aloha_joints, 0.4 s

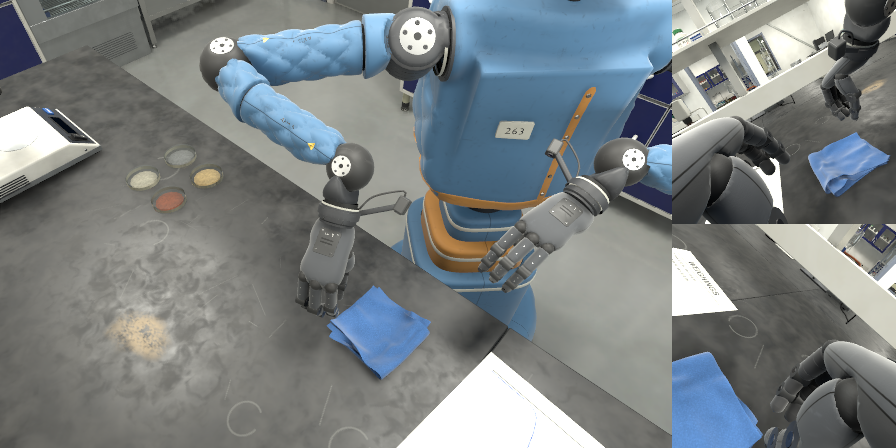R joints 54 89 -56 137 40 -73 86, 452 -407 73, 8 1 -100, 88 -47 7, 14, tips 17 31 123, 25 61 124, 6 62 124, -14 64 121. L joints 89 18 -89 121 31 -54 72, 428 -136 133, 10 -40 -91, -62 69 -37, 75, tips 17 -1 124, 28 -92 125, 6 -92 124, -17 -92 121. Torso joints 263. Camera 870 -415 738, -66 2 -75, 4 100 -1
[1.546, 0.311, -1.552, 2.118, 0.541, -0.951, 1.262, 0.78, 0.017, -0.001, 0.124, 0.028, -0.092, 0.125, 0.006, -0.092, 0.124, -0.017, -0.092, 0.121, 0.941, 1.556, -0.984, 2.383, 0.696, -1.266, 1.497, 0.15, 0.017, 0.031, 0.123, 0.025, 0.061, 0.124, 0.006, 0.062, 0.124, -0.014, 0.064, 0.121, 0.263]

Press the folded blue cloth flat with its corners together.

[1.551, 0.307, -1.554, 2.119, 0.549, -0.960, 1.260, 0.78, 0.017, -0.001, 0.124, 0.028, -0.092, 0.125, 0.006, -0.092, 0.124, -0.017, -0.092, 0.121, 0.941, 1.352, -0.984, 2.335, 0.634, -1.618, 1.699, 0.17, 0.017, 0.031, 0.124, 0.025, 0.063, 0.125, 0.006, 0.063, 0.124, -0.014, 0.064, 0.121, 0.263]
